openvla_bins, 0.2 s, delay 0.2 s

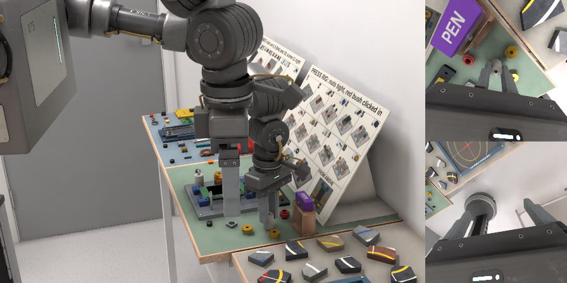R 26 61 777, 5 92 39, -2 39 -92, 110. L 129 170 1301, 5 92 39, -71 31 -63, 22. Base. Camera 699, -5 -92 -39

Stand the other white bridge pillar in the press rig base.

128 128 128 128 128 128 255 100 107 136 128 141 133 0 128 128 128
